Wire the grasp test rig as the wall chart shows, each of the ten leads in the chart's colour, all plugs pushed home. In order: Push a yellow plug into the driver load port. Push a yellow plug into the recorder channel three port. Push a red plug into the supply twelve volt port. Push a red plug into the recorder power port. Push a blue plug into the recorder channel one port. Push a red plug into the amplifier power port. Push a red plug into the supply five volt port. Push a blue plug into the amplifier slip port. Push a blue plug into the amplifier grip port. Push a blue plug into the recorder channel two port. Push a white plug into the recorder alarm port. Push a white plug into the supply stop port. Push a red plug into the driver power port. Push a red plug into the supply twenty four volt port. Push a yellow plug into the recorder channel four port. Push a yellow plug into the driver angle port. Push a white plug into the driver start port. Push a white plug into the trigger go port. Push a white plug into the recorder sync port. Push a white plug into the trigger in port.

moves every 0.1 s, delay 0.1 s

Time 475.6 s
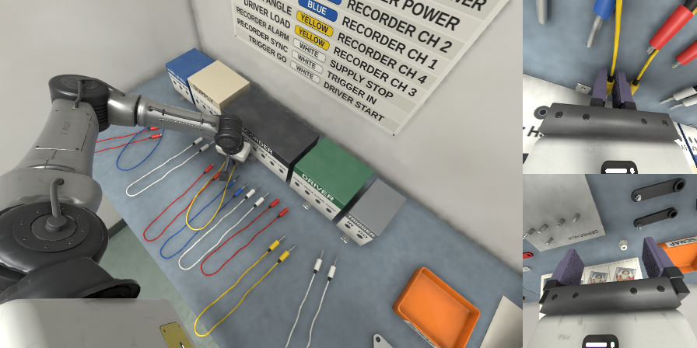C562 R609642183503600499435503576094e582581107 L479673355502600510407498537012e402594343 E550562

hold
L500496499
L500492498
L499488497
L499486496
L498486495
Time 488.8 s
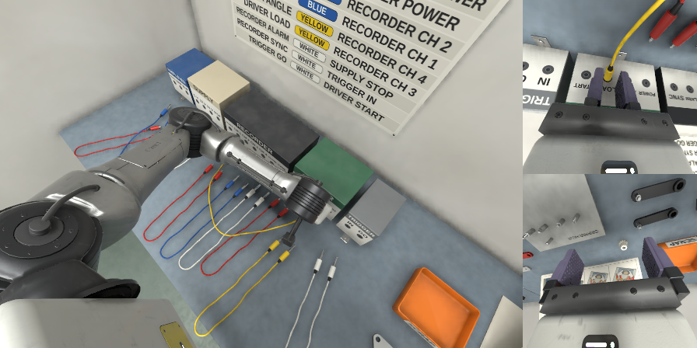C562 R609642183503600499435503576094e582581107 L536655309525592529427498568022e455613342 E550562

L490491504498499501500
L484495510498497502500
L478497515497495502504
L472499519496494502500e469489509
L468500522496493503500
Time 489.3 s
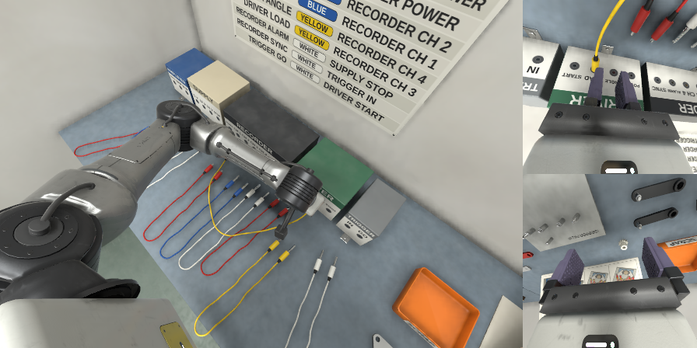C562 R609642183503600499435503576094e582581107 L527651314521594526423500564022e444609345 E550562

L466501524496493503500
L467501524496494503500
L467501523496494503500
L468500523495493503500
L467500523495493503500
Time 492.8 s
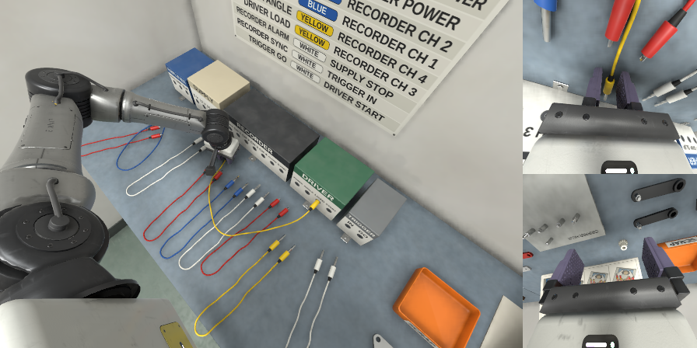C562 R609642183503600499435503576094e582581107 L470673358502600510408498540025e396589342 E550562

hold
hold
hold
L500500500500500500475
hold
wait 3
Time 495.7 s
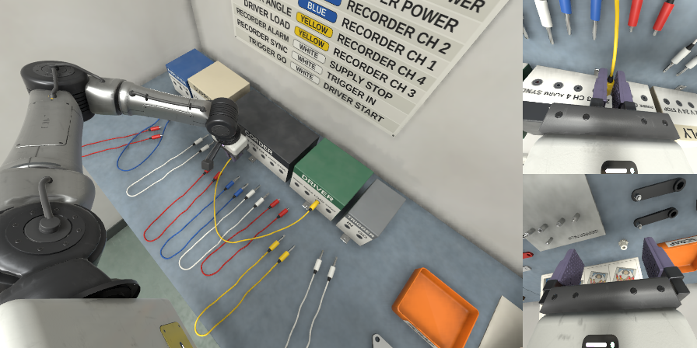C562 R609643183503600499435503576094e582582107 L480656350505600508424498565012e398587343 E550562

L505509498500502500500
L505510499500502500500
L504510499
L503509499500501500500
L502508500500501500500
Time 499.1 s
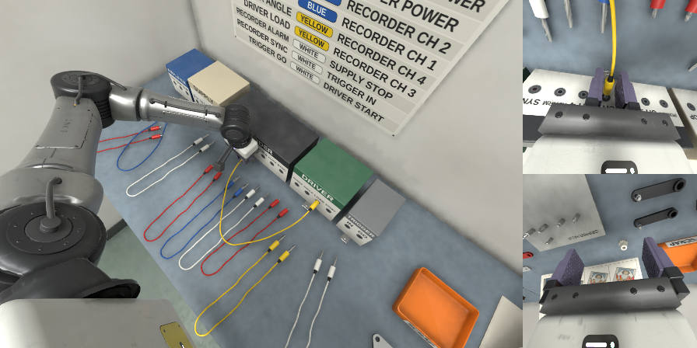C562 R609643183503600499435503576094e582581107 L486663353506599508427499569021e404592345 E550562

L500502500505500496500
L501502500505500494500
L500502500506500493500
L500501500508500492500
L500502500508500493500
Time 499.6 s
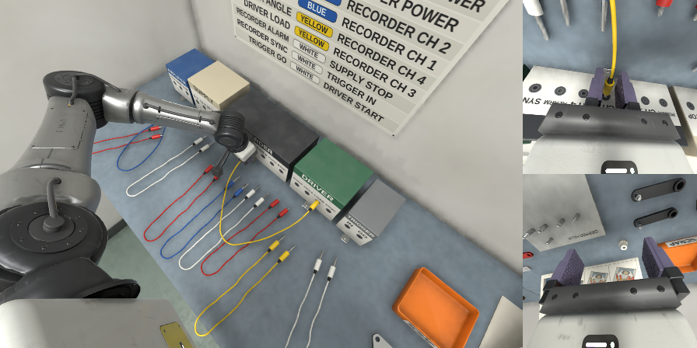C562 R609643183503600499435503576094e582581107 L486664353516597519427499568021e400591343 E550562

L501502500506500494500
L501501500505500495500
L500500500504500496500
hold
hold
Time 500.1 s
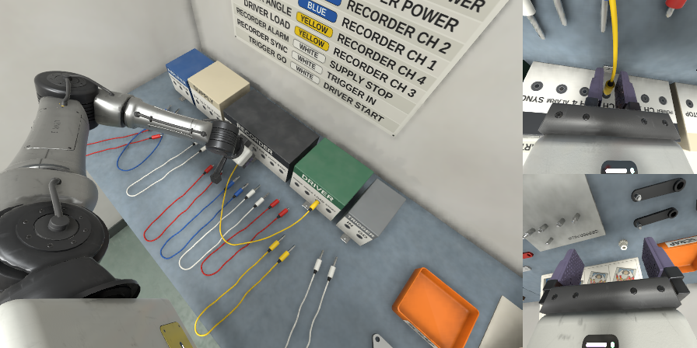C562 R609643183503600499435503576094e582581107 L487664353525592529427499568021e398591342 E550562

hold
L500500500500500500479
hold
hold
hold
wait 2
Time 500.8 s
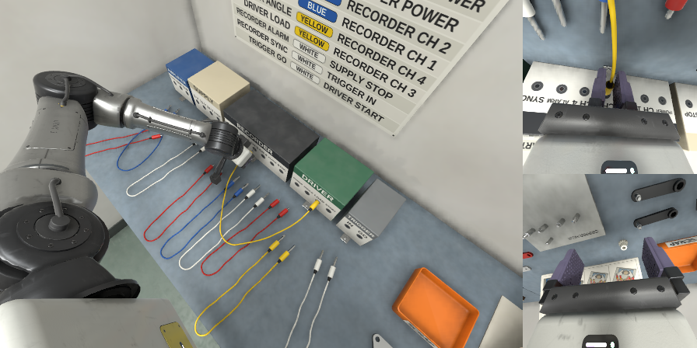C562 R609643183503600499435503576094e582581107 L487664353525592529427499568013e398591342 E550562

hold
L501500501
L503500503
L504500504
L505501505
L505501505
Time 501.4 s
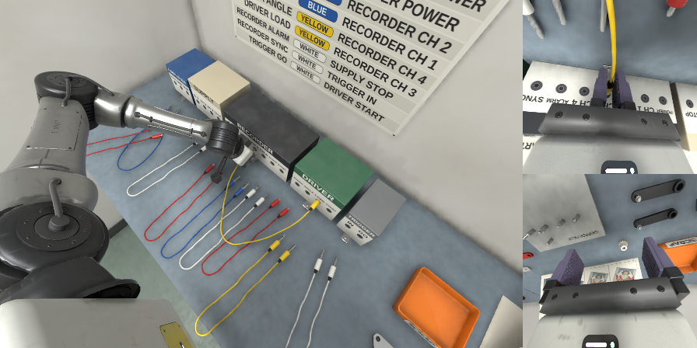C562 R611640178503600499435503576094e584578102 L489661348525592529427499568012e400588337 E550562

L506500506
L507501506
L508501507
L509501508
L509501507
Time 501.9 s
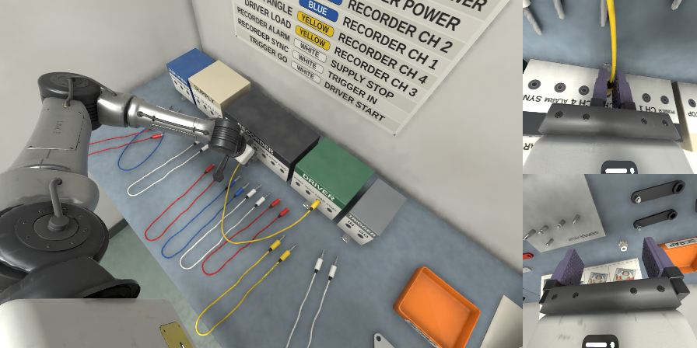C562 R611640178503600498435503576094e584578102 L490661349525592529427499568012e401589338 E550562

L508501507
L508501507
hold
hold
L506501505
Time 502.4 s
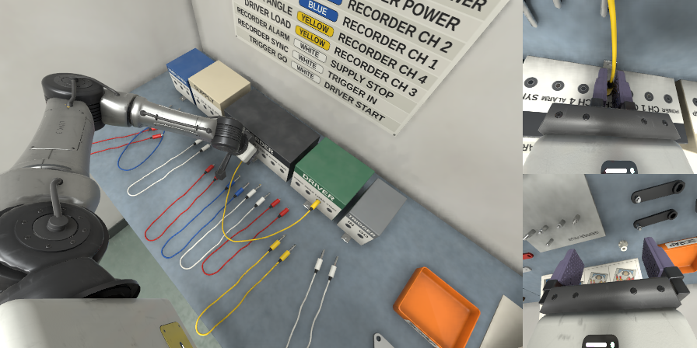C562 R611640178503600498435503576094e584578102 L491661351525593529427499568012e402589338 E550562

hold
hold
L507501505
L507501506
hold
L508501507
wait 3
L507501506
L505501504
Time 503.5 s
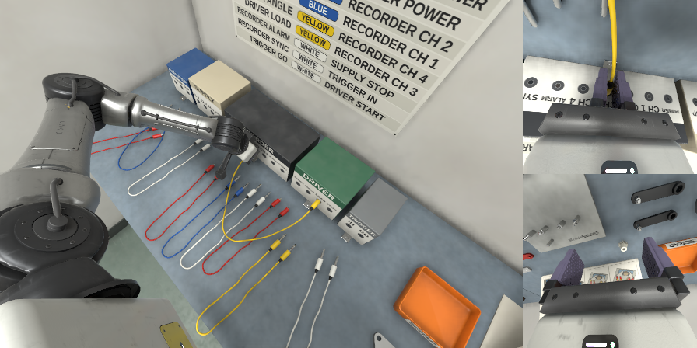C562 R611640178503600498435503576094e584578102 L491661351525593528427499568012e403589338 E550562

L504501503
L503501502
L502501500
L500501499
hold
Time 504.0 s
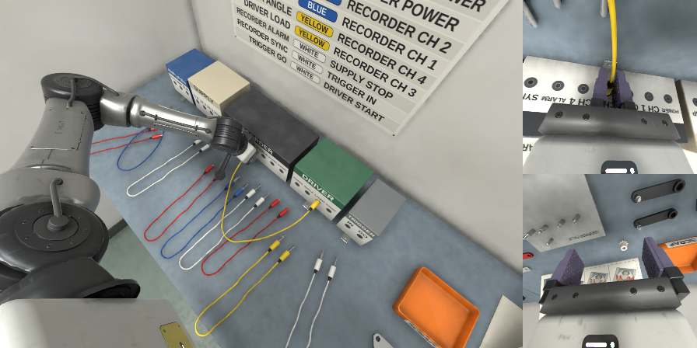C562 R611640178503600499435503576094e584578102 L491661350525592529427499568012e402589337 E550562

hold
hold
L500501499500500500514
L500501499500500500511
hold
hold
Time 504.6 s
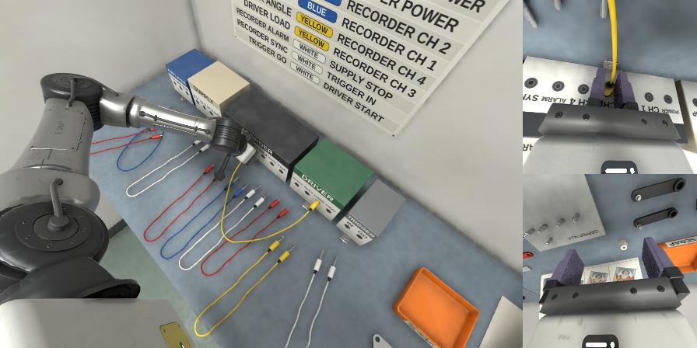C562 R609643183503600499435503576094e582581107 L489665355525592529427499568026e400592343 E550562

hold
hold
L500498500
L499494499
L498489499
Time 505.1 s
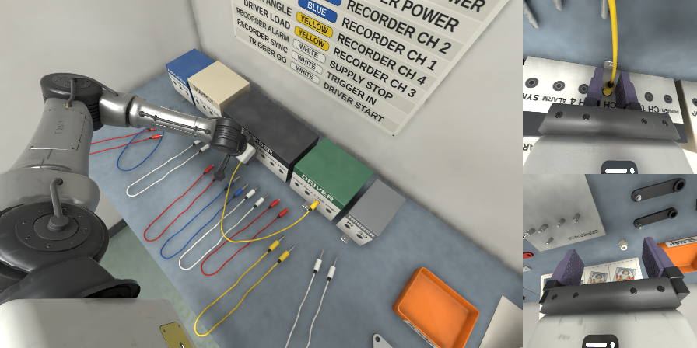C562 R609643183503600499435503576094e582581107 L489663355525592529427499568023e400592343 E550562

L498485499
L498484498
L498485498
L497486498
L496486498
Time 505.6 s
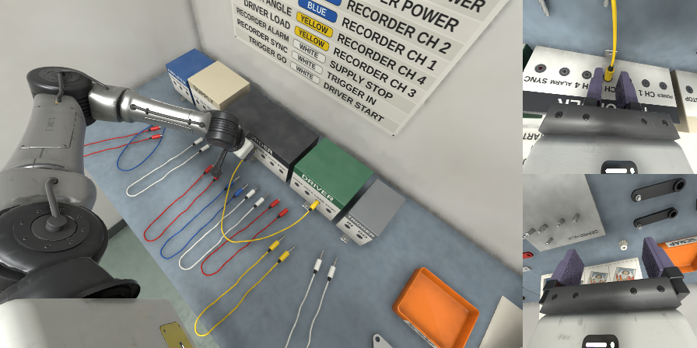C562 R609643183503600499435503576094e582581107 L488655354525592529427499568023e397588343 E550562

L494487497
L492487496499500501500
L486486496498500502500
L480485495497500502500
L475485493497500503500
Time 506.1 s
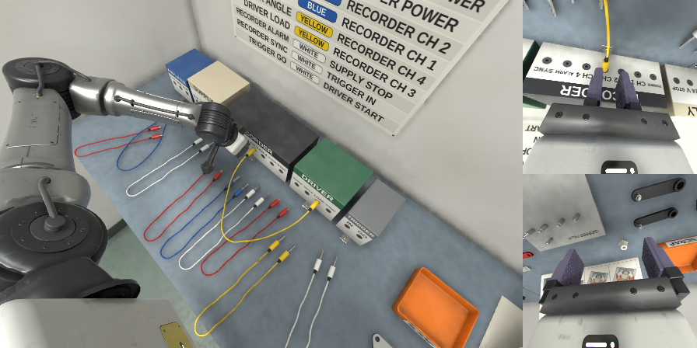C562 R609643183503600499435503576094e582581107 L481647352523594526427499568023e391580341 E550562

L473484491497500503500
L476485492497501503500
L480487493497501503500
L485490495498500502500
L489493496498500502500
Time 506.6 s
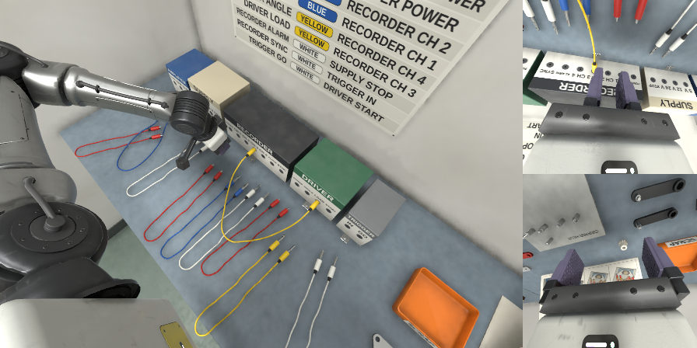C562 R609643183503600499435503576094e582581107 L469640348519596522427499569023e382569335 E550562

L493496498
hold
hold
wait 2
L501500501501500499500
L502499503503501498500
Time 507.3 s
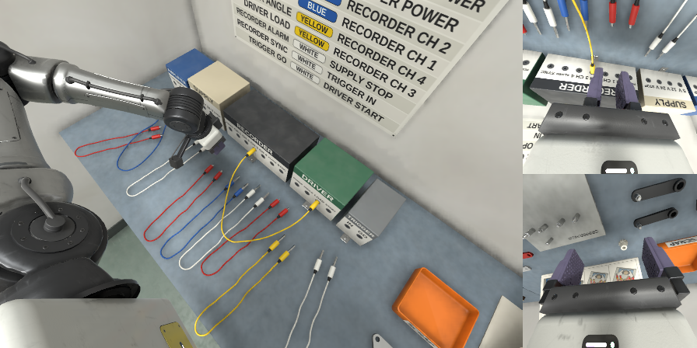C562 R609643183503600499435503576094e582581107 L468639347518596521427499569023e381568334 E550562

L504498506504502497500
L507497508506503496500
L509496510508504495500
L511495511509505493500
L512493513510506492500
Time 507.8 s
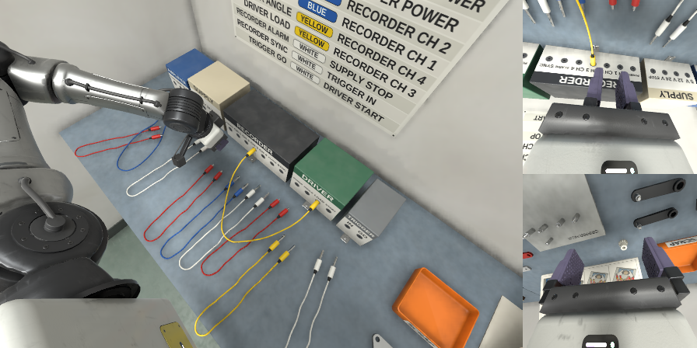C562 R609643183503600499435503576094e582581107 L471637351526592530431496572023e381567334 E550562

L514491514512507492500
L516489513513509491500
L518487511514511490500
L518484510516512490500
L519482508517514489500
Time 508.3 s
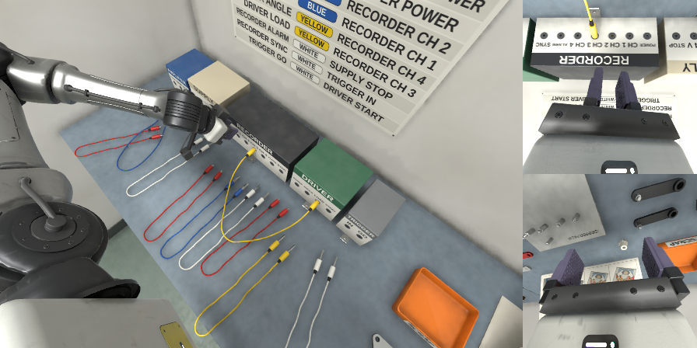C562 R609643183503600499435503576094e582581107 L480631358547576544443488581023e380567334 E550562

L520481504517516489500
L520481500517518490500
L520481495518520491500
L518481491518522493500
L516483486518523494500
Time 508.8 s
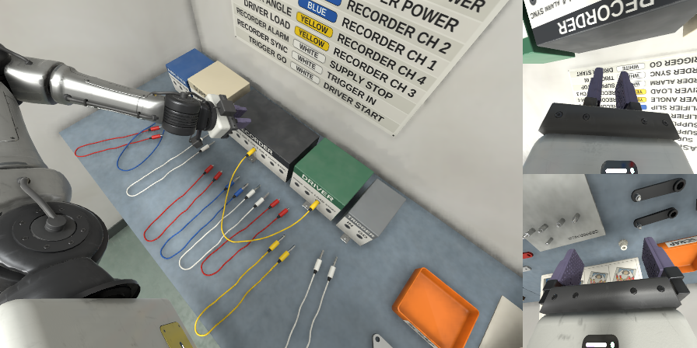C562 R609643183503600499435503576094e582581107 L491621358574550544469467589023e379566333 E550562

L514486481519524495500
L512490476519526497500
L508494473519527499500
L504499471519528501500
L499505471518528504500
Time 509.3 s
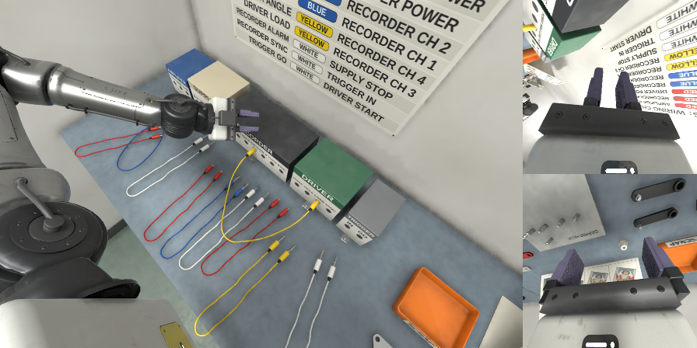C562 R609643183503600499435503576094e582581107 L497615346592534517509437577023e378566333 E550562

L495511471518527506500
L491516473519527507500e499498500
L486520476519527509500e498501499
L482523481519525512500
L479525486519523513500
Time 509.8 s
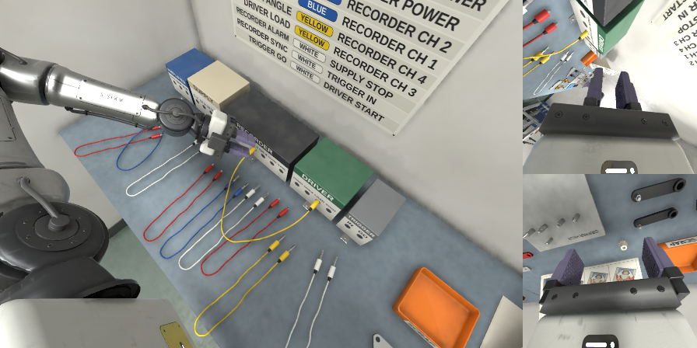C562 R609642183503600499435503576094e582581107 L491623331587547484550421535023e378564332 E550562

L476527490518522514500
L474526496518520515500e497500498
L473526501519518516500
L472524506519517516500
L473521510518515516500
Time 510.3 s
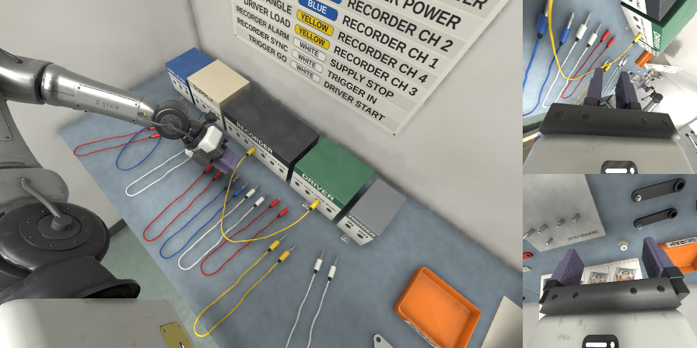C562 R609642183503600499435503576094e582581107 L477637328560576477575436484023e378562331 E550562

L474519513517513515500
L475516516516511514500
L476513517515509513500
L479510517514508513500
L481507517513506511500
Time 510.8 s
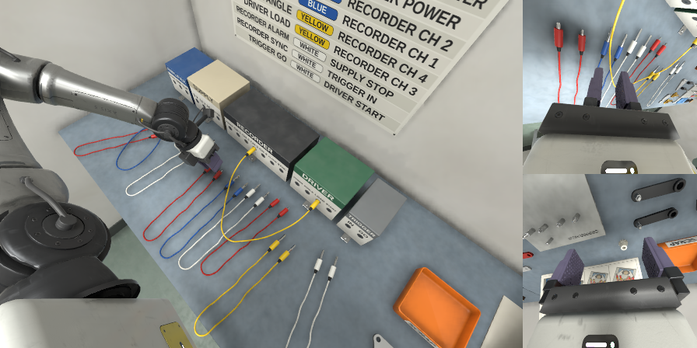C562 R609642183503600499435503576094e582581107 L463646337533594493581468451023e378561331 E550562

L484505516512505510500
L485503514511505509500
L489502512509504507500
L491501510507502506500
L494500508505501504500e498503499
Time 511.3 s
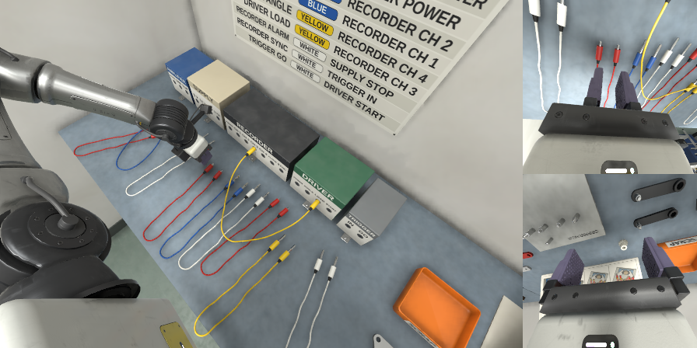C562 R609642183503600499435503576094e582581107 L455648345517598510579492440023e377561331 E550562

L496500505504501502500
L498500503502501501500
hold
L500500500
hold
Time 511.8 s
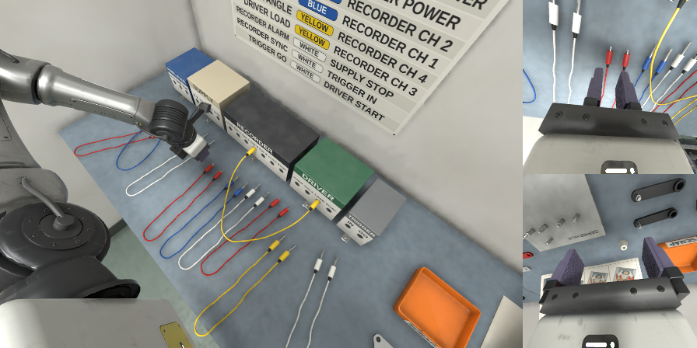C562 R609642183503600499435503576094e582581107 L453648347514598514579498438023e377562331 E550562

hold
L500504500
L500508499500500500504
L500513499
L500517500
L501520500
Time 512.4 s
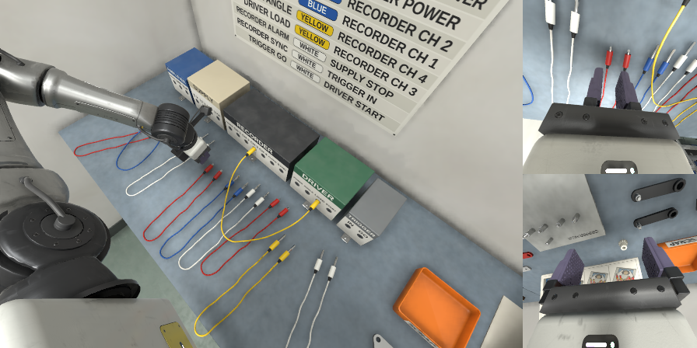C562 R609642183503600499435503576094e582581107 L453652347514598514579498438023e378564332 E550562

L500521499
L500520499
L500519500
L500518499
L500515500500500500503
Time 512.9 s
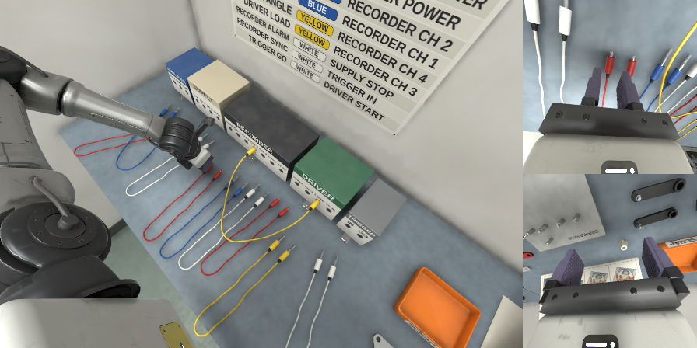C562 R609642183503600499435503576094e582581107 L453664346514598514579498438027e381571335 E550562

L500511500
L500510500
L500509501501500500494
L500509500
L500508499
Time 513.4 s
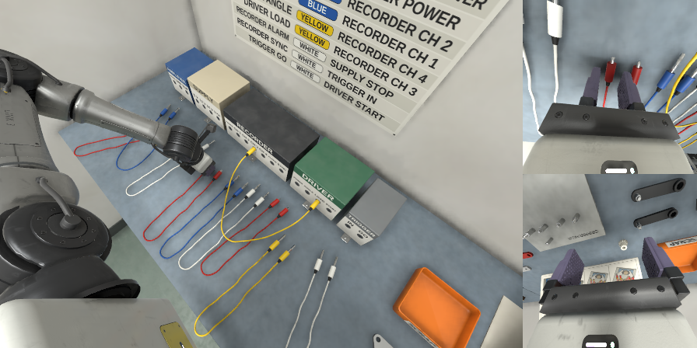C562 R609642183503600499435503576094e582581107 L453670347514598515579498438030e383575336 E550562

L500507500
hold
L499501500
hold
L500500500
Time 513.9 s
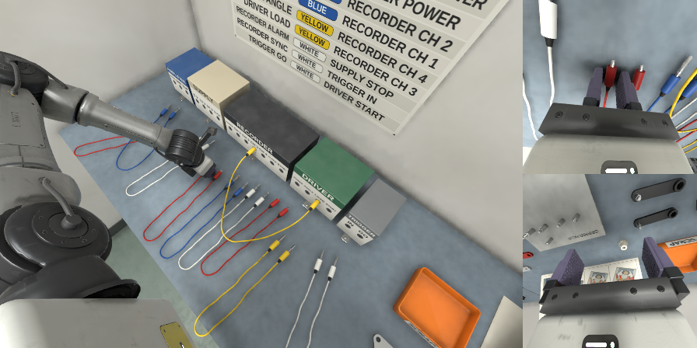C562 R609642183503600499435503576094e582581107 L453672346514598515579498438024e383576336 E550562

L500500500500500500476
hold
L500500500
hold
hold
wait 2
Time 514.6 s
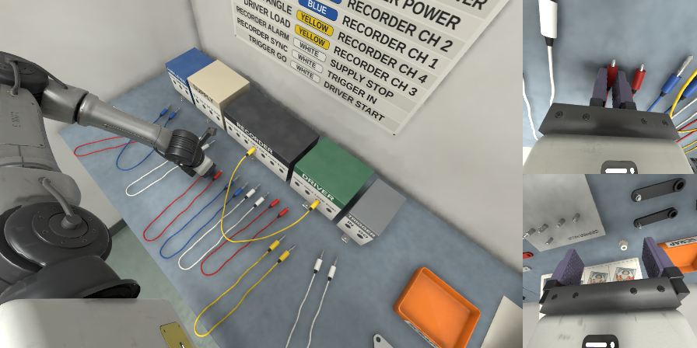C562 R609642183503600499435503576094e582581107 L453672346514598515579498438012e383576336 E550562

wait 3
L500496501
L500491501
L500486500
L500484499
L500483500
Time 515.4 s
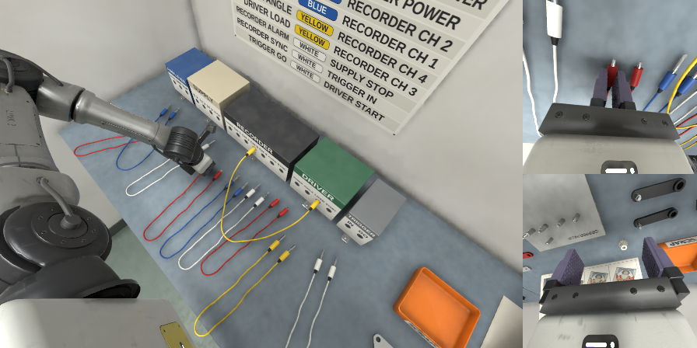C562 R609642183503600499435503576094e582581107 L453668347514598515579498438012e382572335 E550562

L500483501
L499485503
L497487505
L494488509
L491489514500502500500
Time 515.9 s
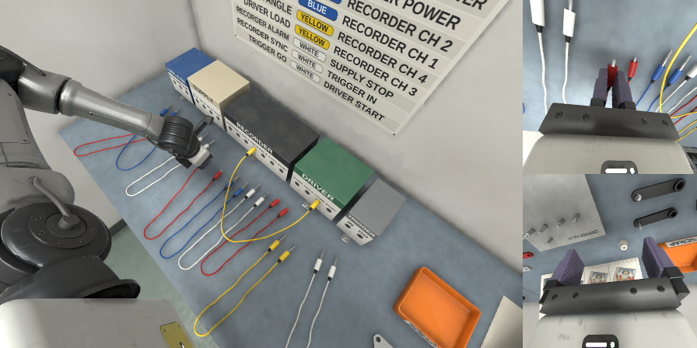C562 R609642183503600499435503576094e582581107 L452659348514598515579498438012e379566333 E550562

L486491521500503500500
L482493527500503500500
L479493530500504500500
L477492531500504500500
L477494532500503500500
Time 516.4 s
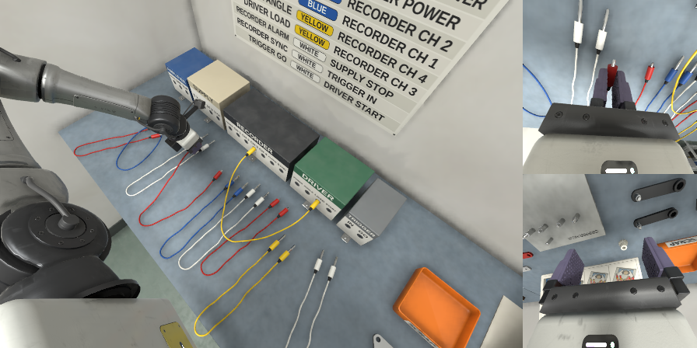C562 R609642183503600499435503576094e582581107 L443655361515598514575498434012e376558330 E550562

L478498533500503500500
L480505532
L482510531
L484513529
L485513526
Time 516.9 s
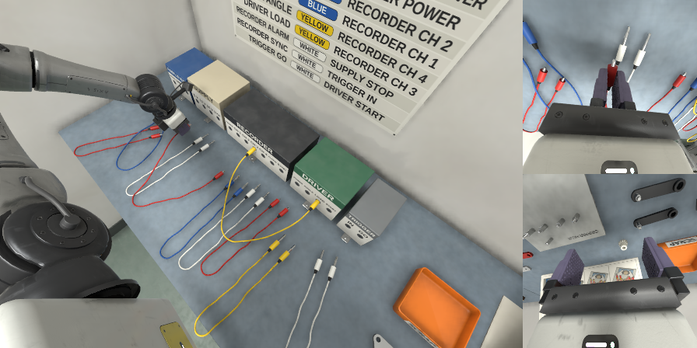C562 R609642183503600499435503576094e582581107 L431657379516598513573497431012e377560331 E550562

L489510520
L494508516
L498505512
L501503508
L502501506
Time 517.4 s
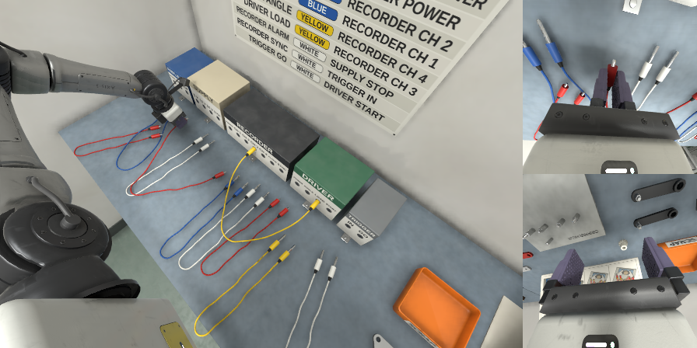C562 R609642183503600499435503576094e582581107 L427661388515598513572498431012e379565333 E550562

L503501506
L505500506
L507500506
L506500506
L505500505
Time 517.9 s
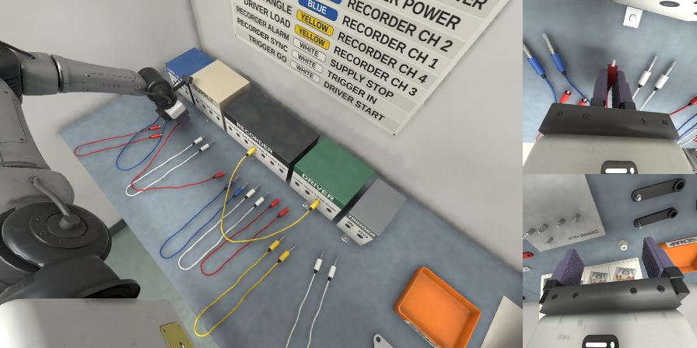C562 R609642183503600499435503576094e582581107 L430662392515598513573498431012e381568334 E550562

L503500503
hold
hold
L501500501
L503500504
